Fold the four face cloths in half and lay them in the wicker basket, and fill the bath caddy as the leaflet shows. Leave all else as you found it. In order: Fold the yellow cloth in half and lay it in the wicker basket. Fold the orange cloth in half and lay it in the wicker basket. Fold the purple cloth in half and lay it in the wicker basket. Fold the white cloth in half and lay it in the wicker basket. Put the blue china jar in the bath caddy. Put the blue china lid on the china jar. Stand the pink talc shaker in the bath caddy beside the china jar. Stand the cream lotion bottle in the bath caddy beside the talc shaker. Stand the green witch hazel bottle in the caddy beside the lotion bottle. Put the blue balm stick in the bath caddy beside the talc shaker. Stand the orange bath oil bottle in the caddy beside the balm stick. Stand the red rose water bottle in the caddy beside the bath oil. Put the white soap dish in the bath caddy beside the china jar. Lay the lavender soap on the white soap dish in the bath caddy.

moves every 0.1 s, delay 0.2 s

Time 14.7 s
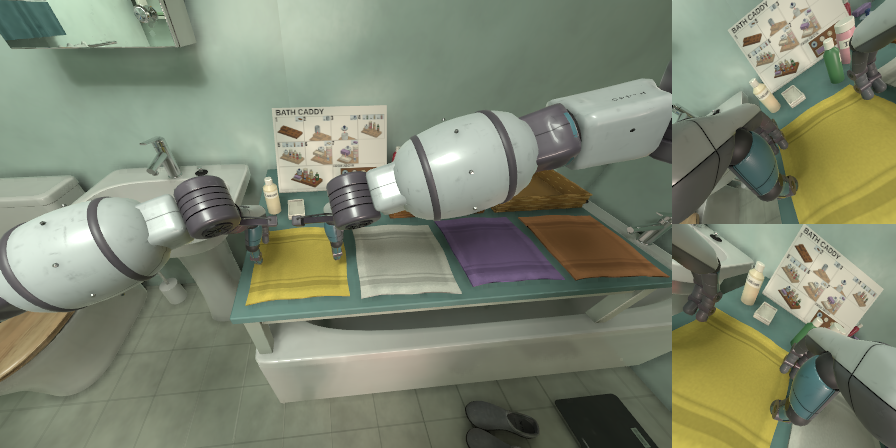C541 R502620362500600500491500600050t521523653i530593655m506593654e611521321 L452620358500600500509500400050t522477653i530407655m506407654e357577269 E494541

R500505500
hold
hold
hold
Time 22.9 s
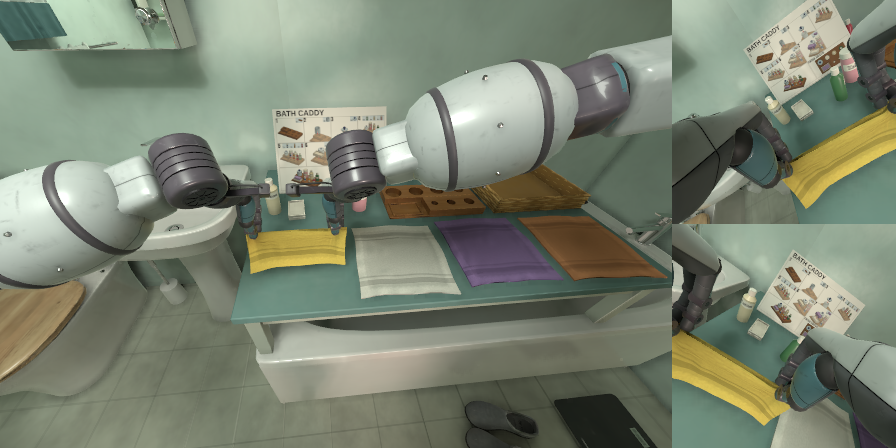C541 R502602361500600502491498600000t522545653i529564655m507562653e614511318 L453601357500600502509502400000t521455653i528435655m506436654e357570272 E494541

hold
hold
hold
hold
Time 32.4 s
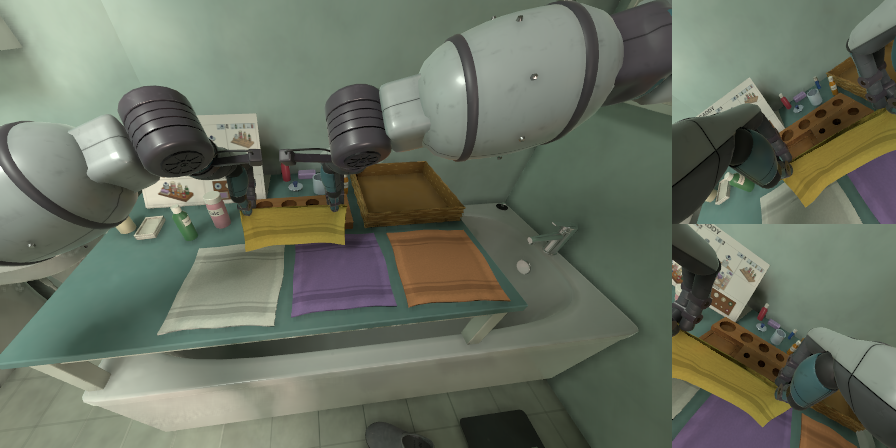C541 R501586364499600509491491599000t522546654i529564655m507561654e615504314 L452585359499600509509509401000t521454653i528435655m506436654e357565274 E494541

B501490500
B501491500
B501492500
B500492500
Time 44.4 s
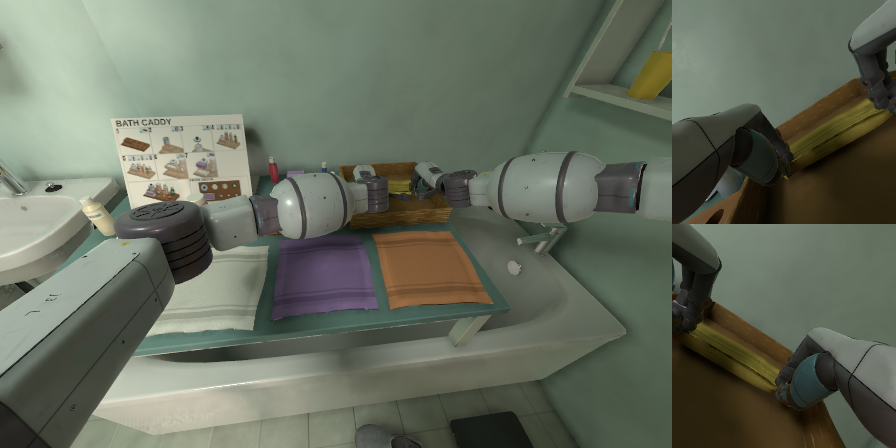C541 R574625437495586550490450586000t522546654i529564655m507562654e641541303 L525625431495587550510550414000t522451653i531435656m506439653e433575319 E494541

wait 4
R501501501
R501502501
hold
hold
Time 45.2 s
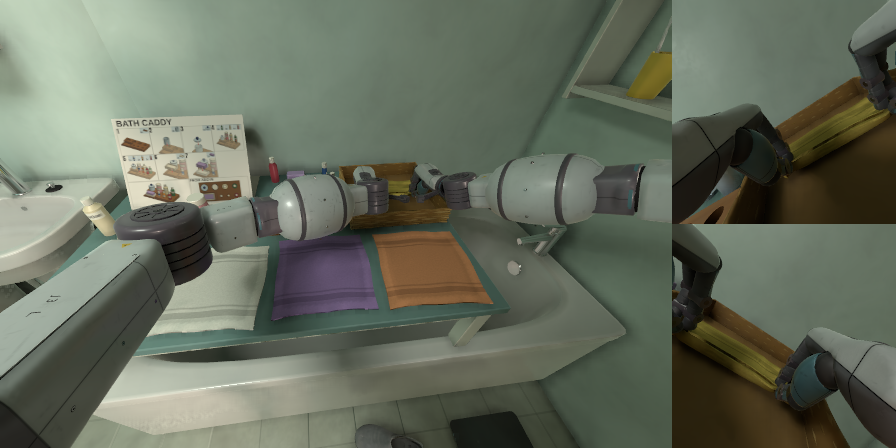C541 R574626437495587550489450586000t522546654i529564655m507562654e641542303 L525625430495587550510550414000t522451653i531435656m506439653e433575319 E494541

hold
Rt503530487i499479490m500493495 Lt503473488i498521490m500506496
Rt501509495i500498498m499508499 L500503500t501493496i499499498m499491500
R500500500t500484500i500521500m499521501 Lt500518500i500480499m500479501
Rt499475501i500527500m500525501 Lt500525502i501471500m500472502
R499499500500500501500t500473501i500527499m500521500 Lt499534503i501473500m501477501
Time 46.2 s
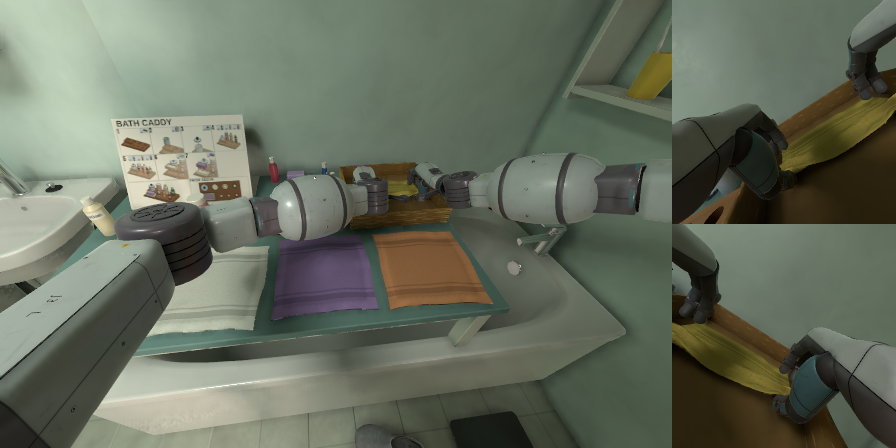C541 R574625437494586550490450586040t521530653i530592655m506588654e641542303 L525625430495587550510550414040t522470653i529408654m506411654e433575319 E494541

R499503498t500488501 L501503499t500512501
R499503498 Lt500512501
R499503498t500490501 Lt500512501
Lt500511501
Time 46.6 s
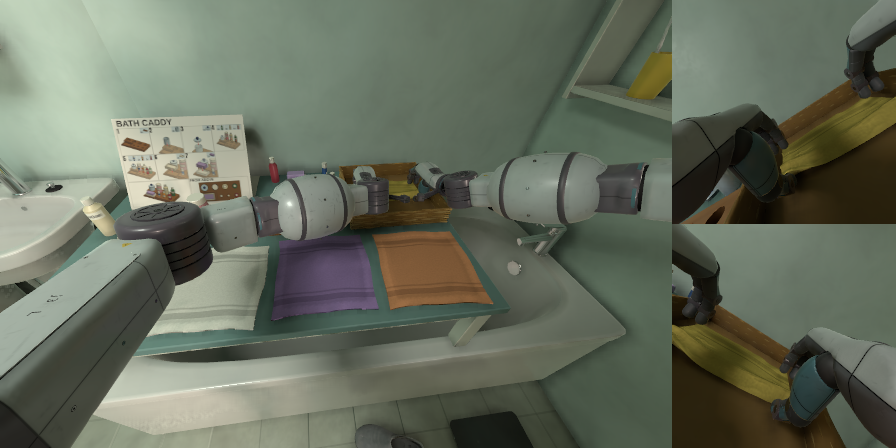C541 R574625436494586550490450586049t521523652i530593654m506593655e641541303 L525625430494587550510550414047t521474652i530406654m506407654e433575319 E494541

R500503498 L501504499t499511502
R500503498 L501504498t499511502
R501502497 L501504498t499512502
R501501496t500493501 L502503496
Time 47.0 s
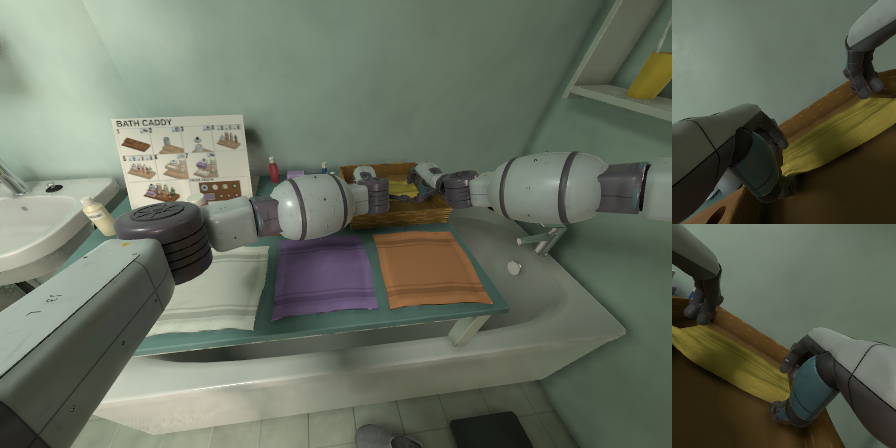C541 R574624435494586550490450586052t521521653i530593654m506593655e641541302 L525625430494587550510550414049t522476652i530406654m506407654e433575319 E494541

R501500495t500494501 L502502495
R500499493t500496501 L502500493
R500497492 L501498493
R501494492499499500500t500499500 L501496492499500500500
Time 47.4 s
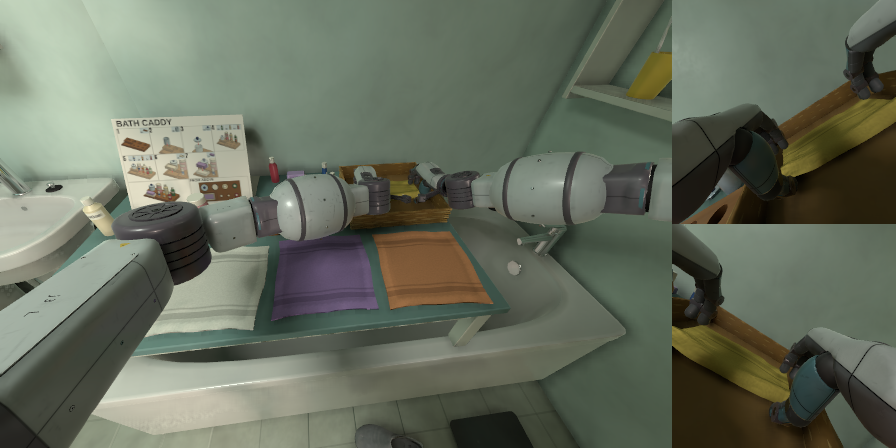C541 R574624434494587550490450586054t521518653i530593654m506593655e643540301 L526624428494587550510550414051t521478654i530406654m506407654e433575319 E494541

R501492492498499500500t500503500 L501493491498500500500
R502489490497500500500t500506499 L502489489497500500500t501501499e495491501
R502487488497500500500t500506499 L502487487497500500500t501493499e495490502
R502485486497500499500 L503485486497500500500t501491499e496491502
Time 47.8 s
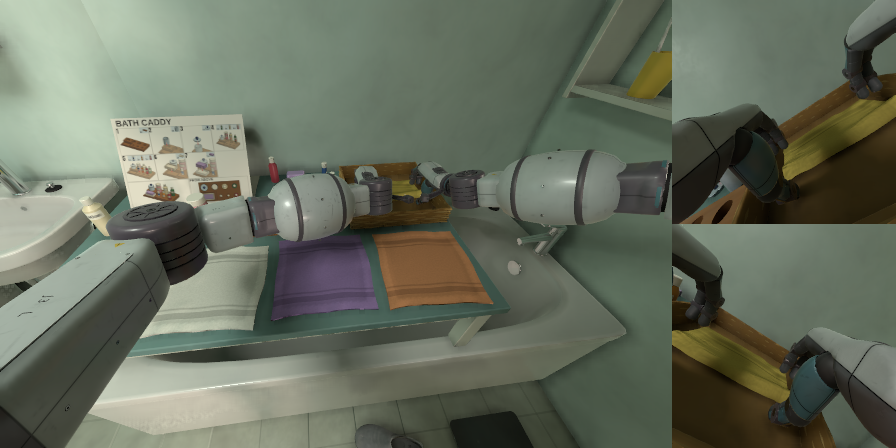C541 R574622430494587549490451587056t521517654i530593654m506593655e645538299 L526622425494587548510549413060t520487654i530407654m506407654e431575318 E494541

R502484486496500499500t500502500 L504483487496500500500e497491502
R502479487494500499500 L503479488494500499500t500496500e497487502
R502477486491500499500 L501477487492500499500e496485502
R501471485491500499500 L499472486491500499500e496482503
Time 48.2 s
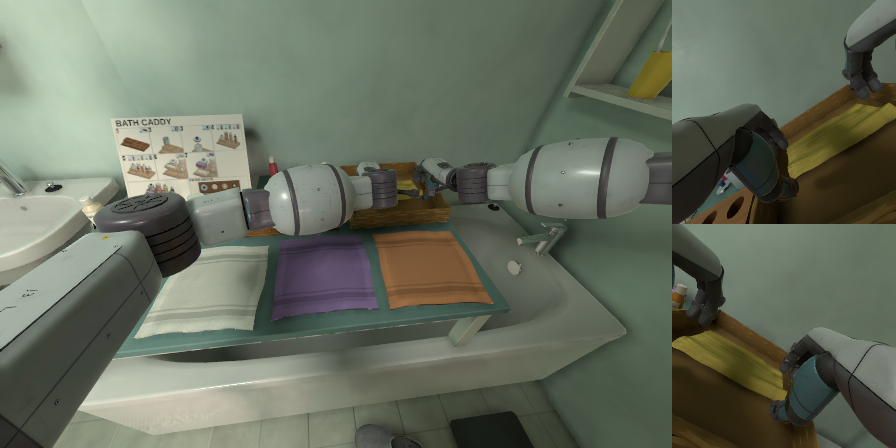C541 R575616425494589546489454588051t522522653i530593654m506593655e647531295 L527617420494589545510545411053t522480653i530407654m506407654e429570319 E494541

R500468484491500499500 L499468484491500499500e495481503
R501463485490500499500 L500464484491500499500e497480503
R500462487491500499500 L501465486491500500500e500480503
R499474492494500499500 L501477492494500500500e500486502
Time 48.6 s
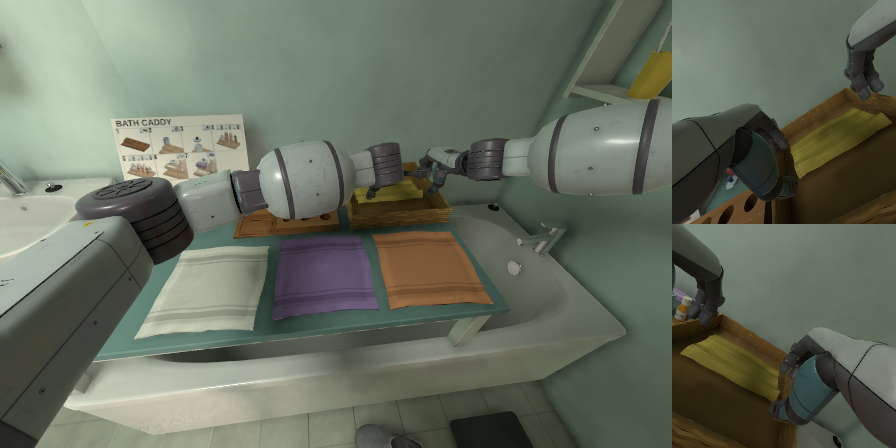C541 R576604418495594534489465593050t522523653i530593654m506593655e648517291 L527605413496594534511534407051t522478653i530407654m506407654e427564320 E494541

R500491497
hold
hold
hold
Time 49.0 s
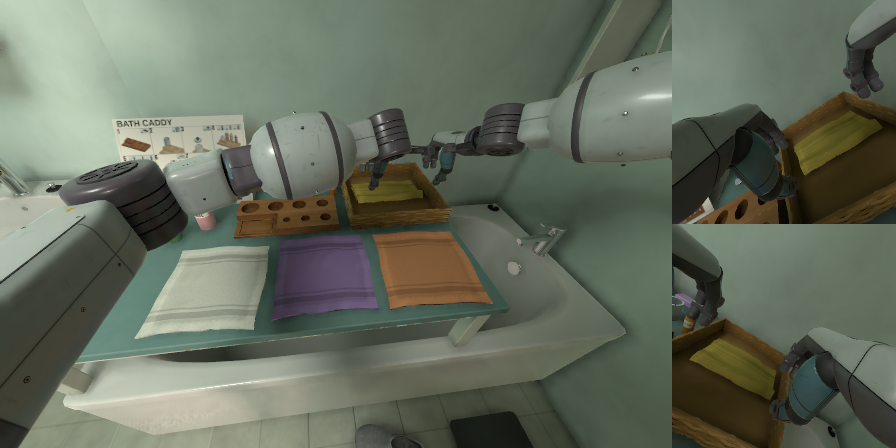C541 R576594414496596526489473596050t522523653i530593654m506593655e646504289 L528595409497597526511526404051t522478653i530407654m506407654e427558322 E494541

hold
L499499499
R499499500
hold
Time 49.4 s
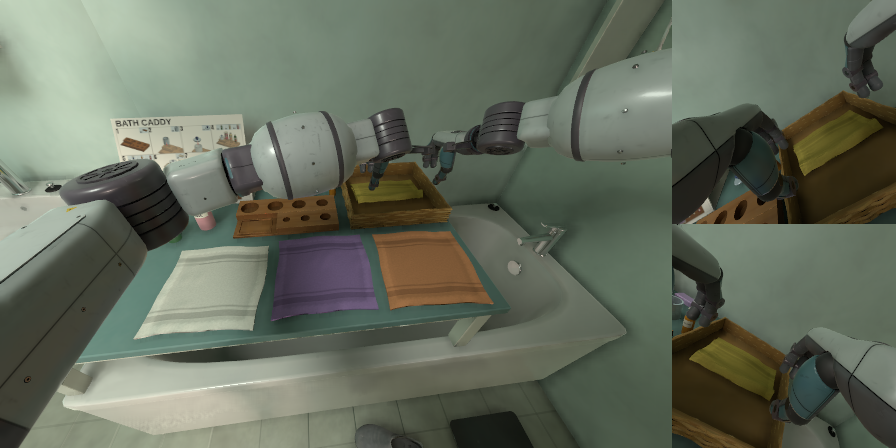C541 R576594414496596526488474596050t522523653i530593654m506593655e645504289 L528595408497597526511526404051t522478653i530407654m506407654e427558321 E494541

hold
hold
R503500488499500500500 L504500488499500500500
R506501475498501500500 L507500475498500500500
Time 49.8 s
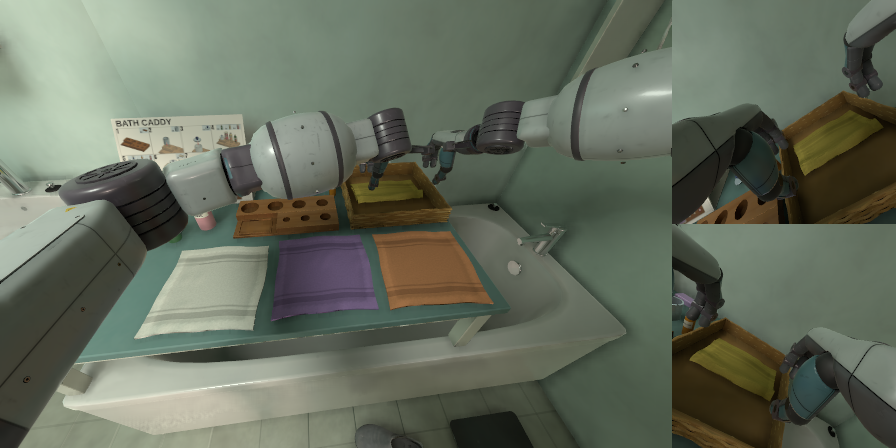C541 R576594414496596526488474596050t522523653i530593654m506593655e645504289 L528595408497597526511526404051t522478653i530407654m506407654e426558321 E494541

R511501462497501500500 L511499463497501500500e497502499
R514501453496501499500 L513498457496501499500e499499500
R514502451495501499500 L513499455495501500500
R513505453495501500500 L512502456495501500500
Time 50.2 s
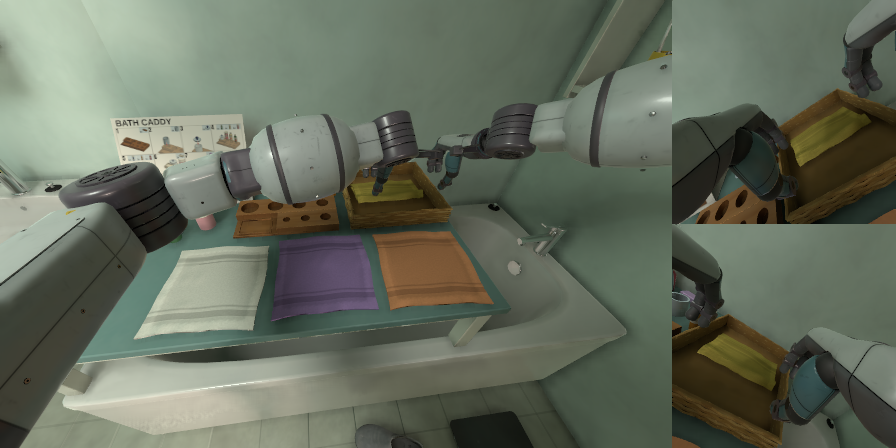C541 R579594404497597524489476597050t522523653i530593654m506593655e650504282 L530595399497597523510524403051t522478653i530407654m506407654e426559321 E494541

R513507457494501500500 L512506460495501500500e504506500
R513508461494502499500 L512508464495501500500e504506500
R510509466495502499500 L511508467495502500500e505505500
R507510470495501499500 L509508469495501500500e504506500
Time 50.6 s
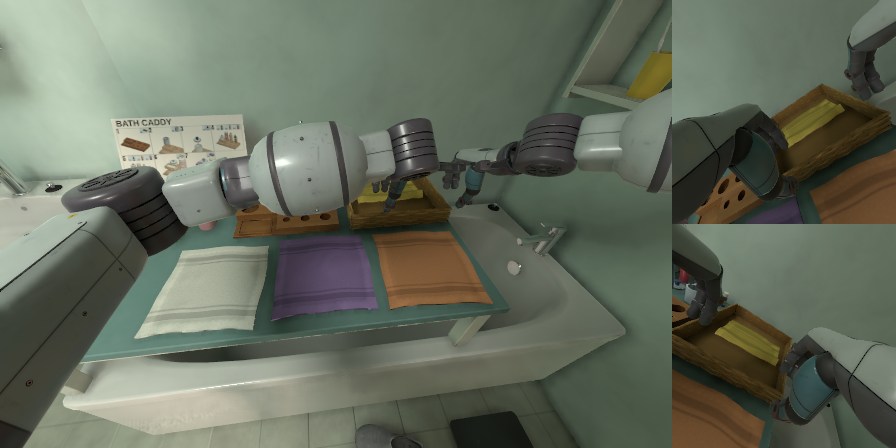C541 R584595387497598519491481598050t522523653i530593654m506593655e661509267 L535596383498598519509519402051t522478653i530407654m506407654e426561321 E494541

R505511474494501499500 L506508472495501500500e504506500
R503512477494501499500 L504510475495501500500e501508499
R502516478495501500500 L502515478495501500500e500511498
R503521479496500500500 L501521480495500500500e499514497
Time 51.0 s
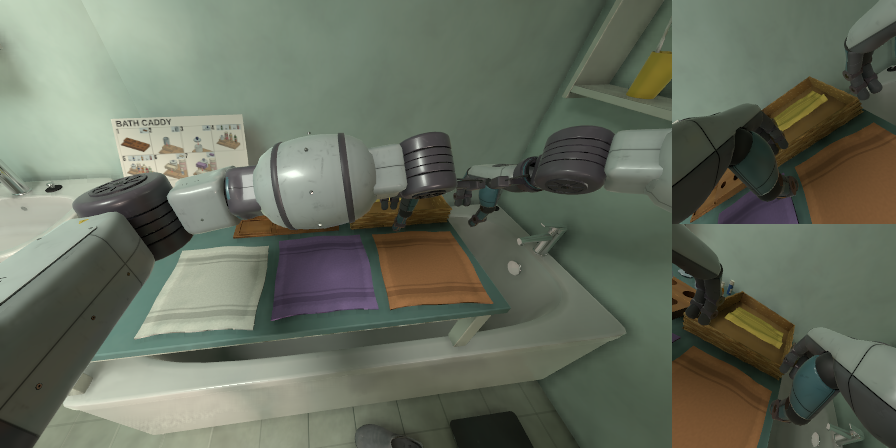C541 R588599372499599513493487599050t522523653i530593654m506593655e667515258 L539599368499599513507513401051t522478653i530407654m506407654e427564321 E494541

R503527482496500499500 L501527482495500500500e499517496
R502529487496500499500 L501530485496500500500e499519495
R499530491496500500500 L501530490497500500500e499517496
R498528494 L501526495497500500500e499512497
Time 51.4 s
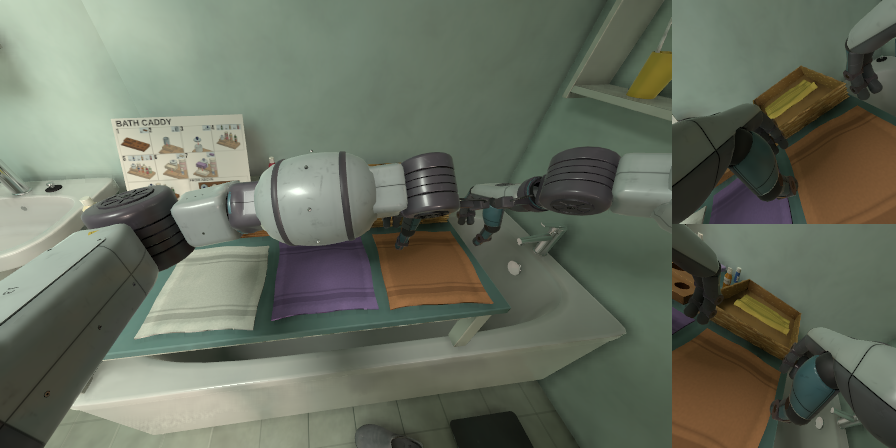C541 R589608362500600506494494600050t522523653i530593654m506593655e669520254 L540608358500600505506505400051t522478653i530407654m506407654e427569319 E494541

R498525497499500500500 L500523499
R499521499 L500521500
R500517500 L499516501
R500511500 L500511501
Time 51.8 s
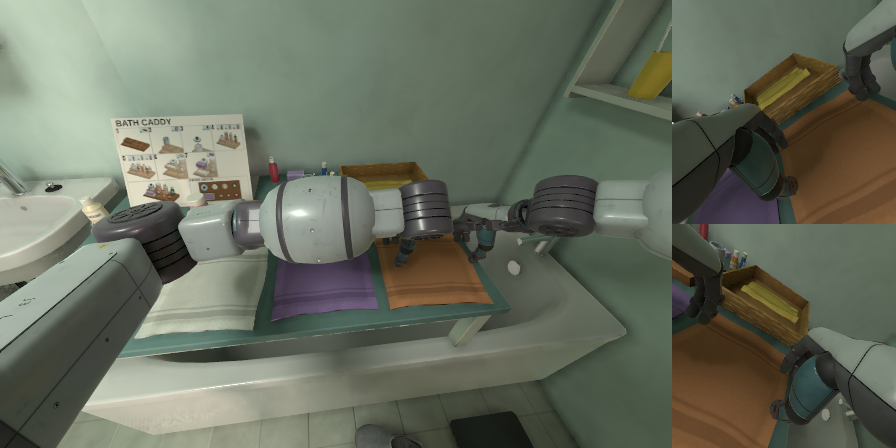C541 R589619359500600502494498600050t522523653i530593654m506593655e668521257 L541618355500600502506502400051t522478653i530407654m506407654e427575318 E494541

R500505500
hold
hold
L500500500
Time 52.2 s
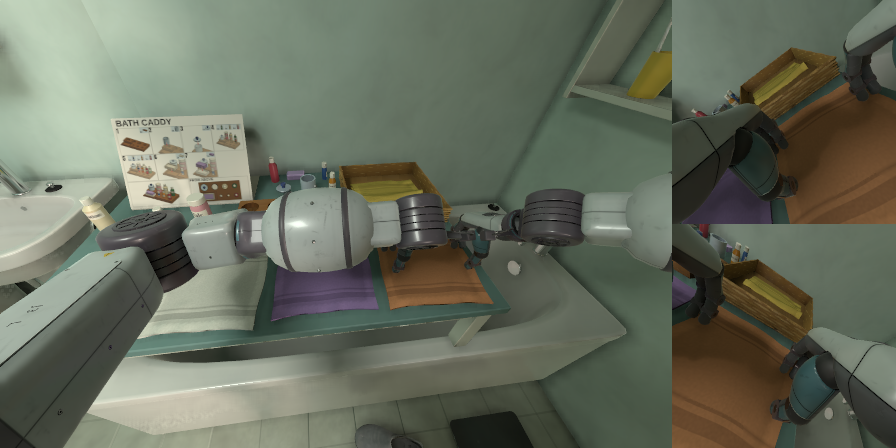C541 R589625359500600502494498600050t522523653i530593654m506593655e667522260 L541625355500600501506501400051t522478653i530407654m506407654e427578317 E494541

hold
hold
R501501501
L501501501
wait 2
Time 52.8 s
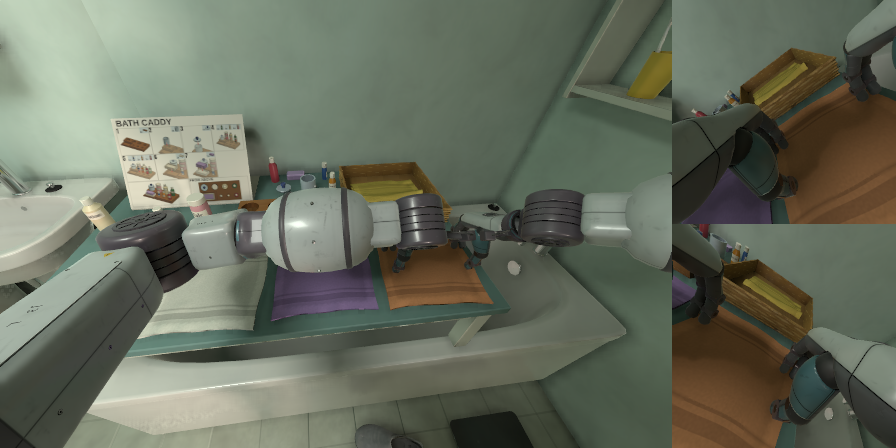C541 R589625359500600502494498600050t522523653i530593654m506593655e667522260 L541625355500600501506501400051t522478653i530407654m506407654e427578317 E494541

hold
R500503500 L498503500
R500506500 L497506500
R500507500 L498508501
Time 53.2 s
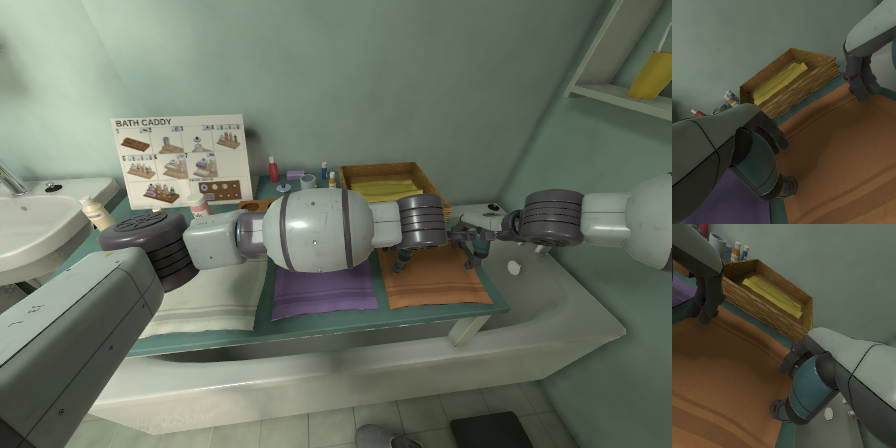C541 R589626359500600502494498600050t522523653i530593654m506593655e667522260 L541625356500600501506501400051t522478653i530407654m506407654e427578317 E494541

R500506501 L499507502
R500506500 L499507501
R500506500 L498506500501500499500
L499504500
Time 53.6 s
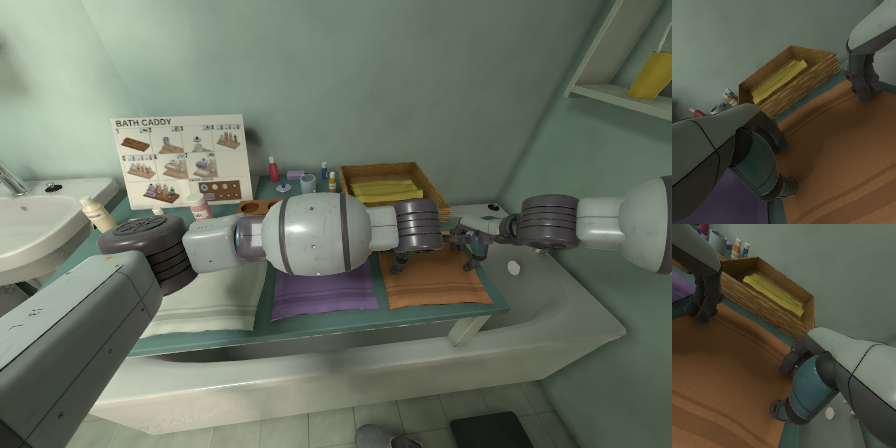C541 R589628359500600502494498600050t522523653i530593654m506593655e667522261 L540628356500600501506501400051t522478653i530407654m506407654e427580316 E494541

L499502500500500500500
hold
hold
hold
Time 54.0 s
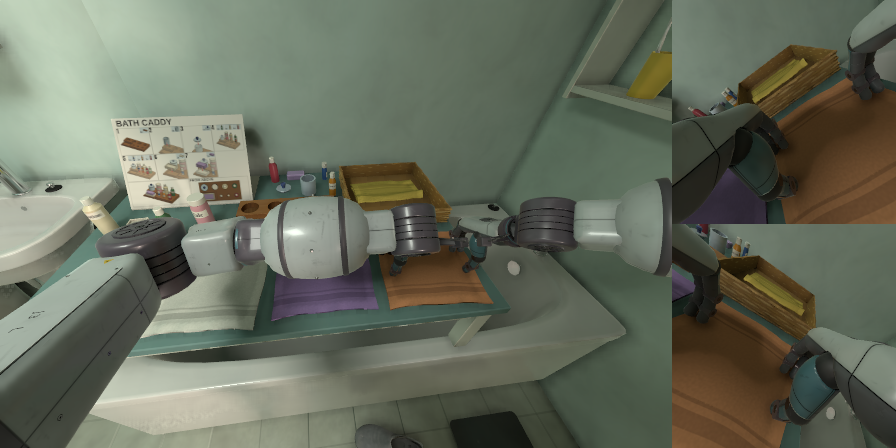C541 R589629359500600502494498600050t521523653i530593654m506593655e667522262 L540629356500600502506502400051t522478653i530407654m506407654e426581316 E494541

L500500500
Rt500503500i500497500m500496500 Lt500497500i500503500m500503500
Rt500505500i500496500m500495500 Lt500495500i500504500m500504500
Ri500496500m500495500 Li500504500m500504500
Rt500505500i500496500m500495500 Lt500495500i500504500m500504500
Rt500504500i500496500m500495500 Lt499496500i500504500m500504500
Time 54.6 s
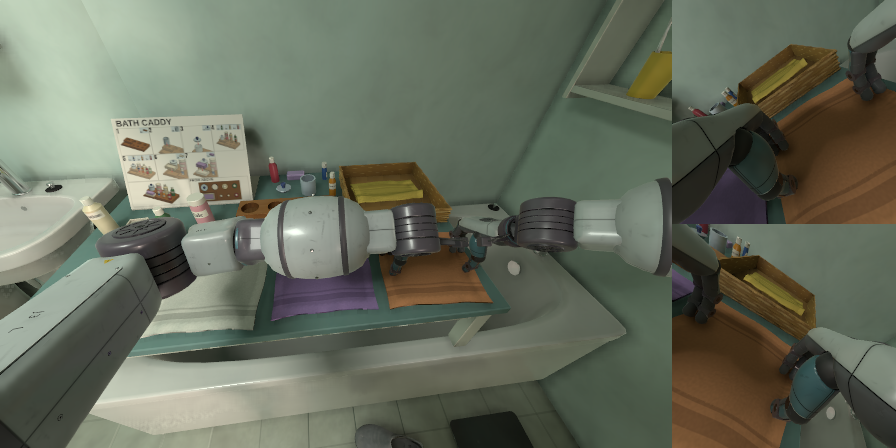C541 R589629359500600502494498600044t522525653i530590654m506590655e667522262 L540629356500600502506502400045t522475653i530410654m506410654e426581316 E494541

Rt500504500i500496500m500495500 Lt499495500i500504500m500504500
Rt500505500i500496500m500495500 Lt500495499i500504500m500504500
Rt500505500i500496500m500495500 Lt500495499i500504500m500504500
Rt500505500i500496500m500495500 Lt500495500i500504500m500504500
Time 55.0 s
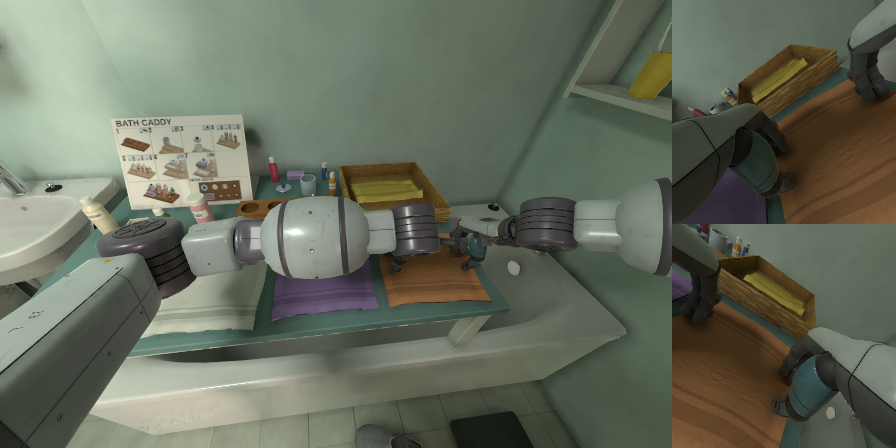C541 R589629359500600502494498600036t522529653i530586654m506585655e667522262 L540629356500600502506502400037t521471654i530414654m506414654e426581316 E494541

Rt500505500i500496500m500495500 Li500504500m500504500
Rt499505500i500496500m500494500 Lt500497500i500504500m500504500
Rt499506500i500496501m500494500 Lt500496500i500504500m500505500
Rt499506499i500496500m500494499 Lt500495500i500504500m500505500
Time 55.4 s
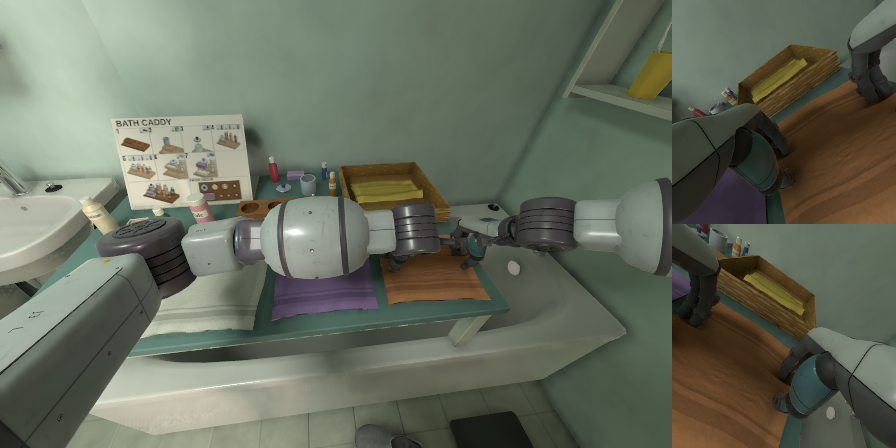C541 R589629359500600502494498600026t522534654i530581654m506579655e667522262 L540629356500600502506502400027t522466653i530418654m506418654e426581316 E494541

Rt500506500i500495500m500494500 Li500504500m500505500
Rt500506500i500494500m500494500 Lt499495500i500504500m500505500
Rt500505500i500495500m500495500 Lt499495500i500504500m500505500
Rt500507500i500494500m500494500 Lt499495500i500504500m500505500
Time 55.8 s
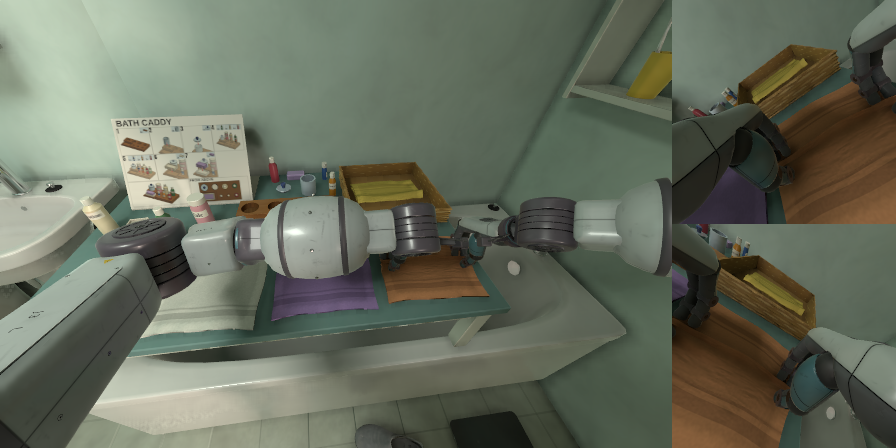C541 R589629359500600502494498600014t521539653i530576655m506572654e667522262 L540629356500600502506502400018t522462654i530423654m506424654e426581316 E494541

Rt500507499i500493499m500494499 Lt500495500i500504500m500505500
Rt500507499i500493499m500494499 Lt500494500i500505500m500505500
Rt500503499i500493499m500494499 Lt499494499i500505500m500505500
Ri500493499 Lt499493499i500505500m500506500
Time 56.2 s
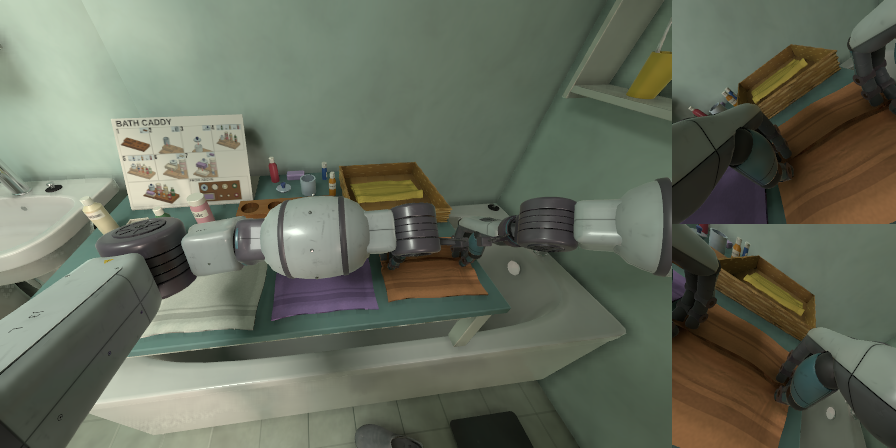C541 R589629359500600502494498600004t521544654i530571655m505566655e667522262 L540629356500600502506502400007t522457654i530428655m506430655e426581316 E494541

Rt501511497i499493498m501497499 Lt499497499i500506499m500506499
Rt502525492i499486494m501493496 Li500507499m500507499
Rt504537486i499479490m501490494 Li500508499m500502499
Rt505538484i499477489m501488493
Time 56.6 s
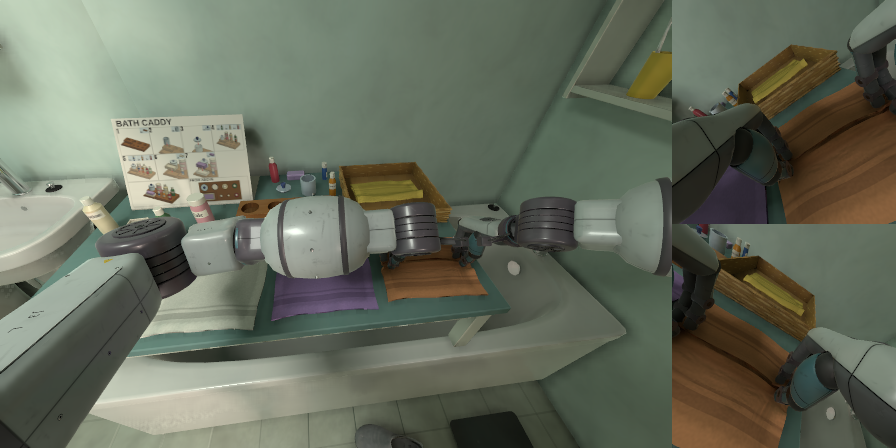C541 R589629359500600502494498600002t521543654i530568656m505563655e667522262 L540629356500600502506502400003t522456654i530431655m506433656e426581316 E494541

Rt505537484 Lt500488497i499506498m500505498
Lt502476492i499513494m500510496
Lt503464485i499521489m501514493
Lt504462484i499523489m501514493
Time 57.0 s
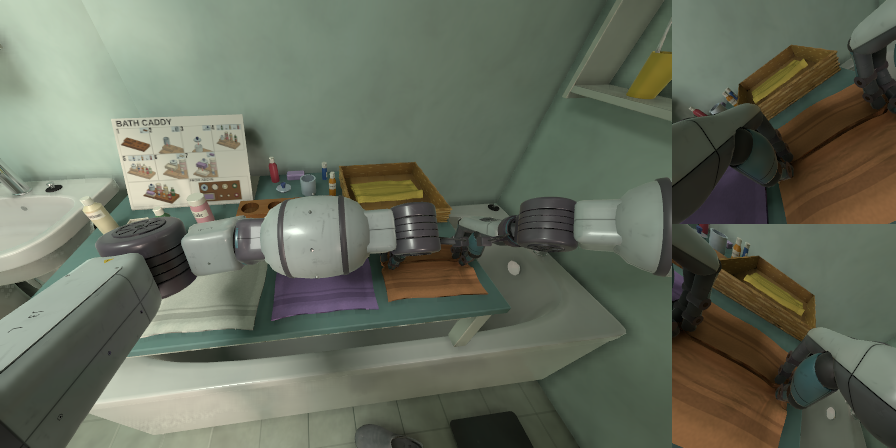C541 R589629359500600502494498600000t520547654i531566655m505564655e667522262 L540629356500600502506502400001t522457654i530435655m506435656e426581316 E494541

hold
Lm502513493
Li501524489m503513493
Lt504463484
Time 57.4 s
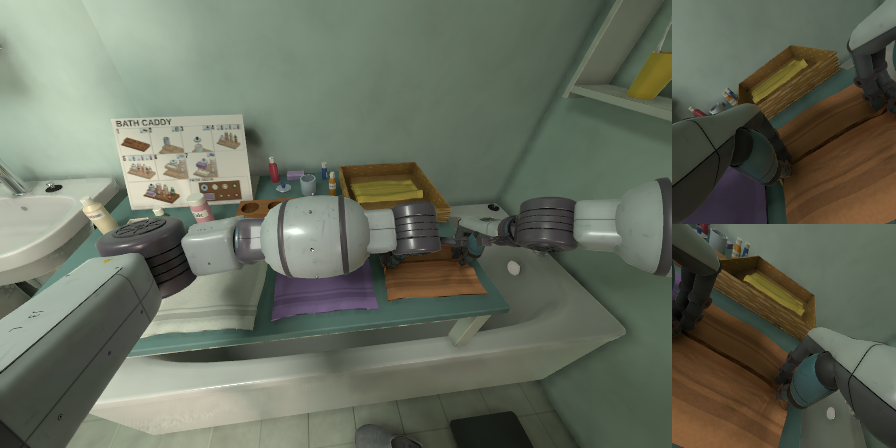C541 R589629359500600502494498600000t520547654i531566655m505564655e667522262 L540629356500600502506502400000t521454654i528435655m504438655e426581316 E494541

hold
hold
L500502501e499497501
R501500500 L500500501
R500497500 L501498501
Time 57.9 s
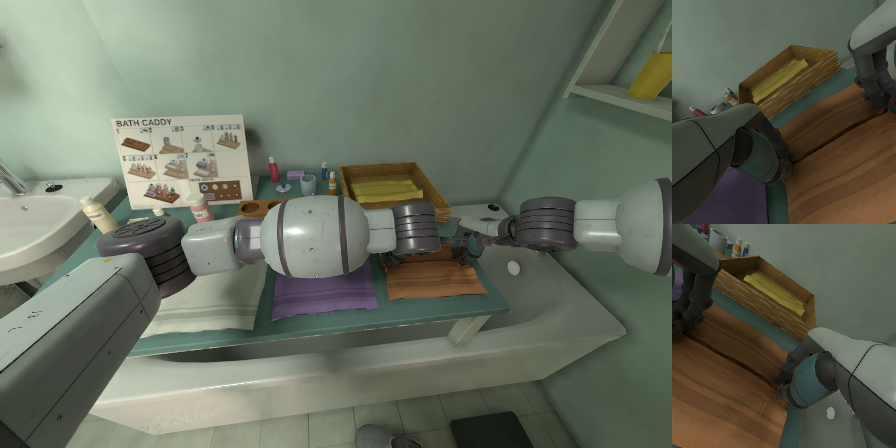C541 R589629359500600502494498600000t520547654i531566655m505564655e667522262 L540629356500600502506502400000t524454654i531435655m507438655e426581316 E494541

R500494500 L501496500
R500492500 L501493500
R500491499 L501491500
R499490499 L501490500t504472486
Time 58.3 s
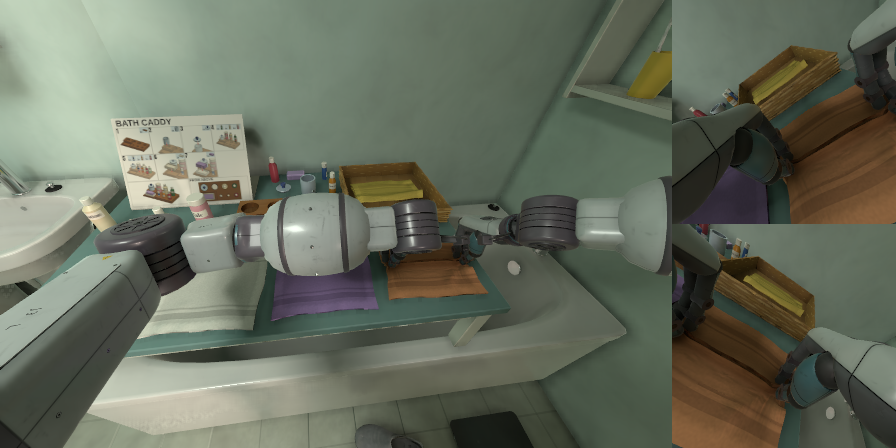C541 R589628359500600502494498600000t520547654i531566655m505564655e667522261 L540627356500600502506502400000t524453654i531435655m507440654e426579316 E494541

R499489500 L500490500
R499489500 L500488500m500505497
R500487500 L500487500e500491503
R500485500 L500486500t502483493i498514494m499498500
